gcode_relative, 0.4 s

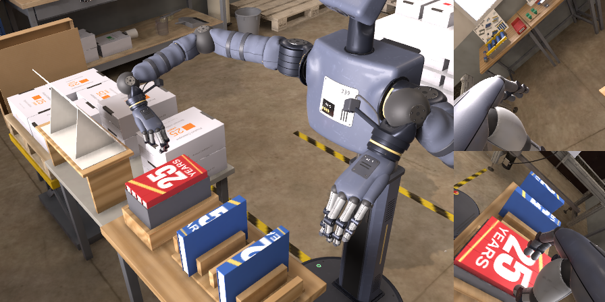R 489 -432 269, 1 0 -100, -3 100 0, 48, tips 15 16 124, 24 79 125, 7 79 125, -10 40 65, -22 39 59. L 513 373 526, 0 0 -100, -100 0 0, 96, tips 15 12 123, 21 -106 124, 4 -106 125, -13 -107 122, -28 -104 102. Camera 1057 779 1142, -47 -67 -57, -80 60 -6

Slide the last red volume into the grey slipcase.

T1 G91 G1 X-22.2 Y-0.3 Z24.7 A0.0 B0.0 C0.0 S48.2
T1 M100 (little) 0.9 -0.1 -0.4
